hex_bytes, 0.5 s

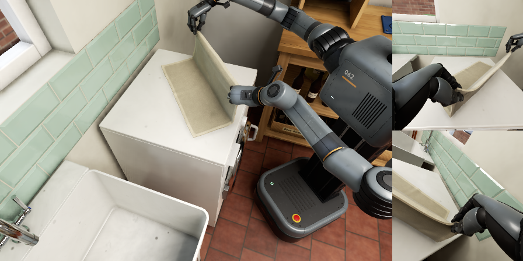R -14 657 1109, -15 99 -7, -92 -17 -34, 0, tips 16 35 125, 24 50 125, 6 47 125, -14 43 56. L 149 665 675, 3 78 63, 100 3 -9, 0, tips 16 -37 124, 24 -50 125, 6 -49 125, -14 -43 56. Camera 825, -1 80 60, 100 2 0

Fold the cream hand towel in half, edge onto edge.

7F681C8018117FC800FFF8008008008008008008008008008008008007F47DC7FF7D181C7E3FFF800800800800800800800800800800800800
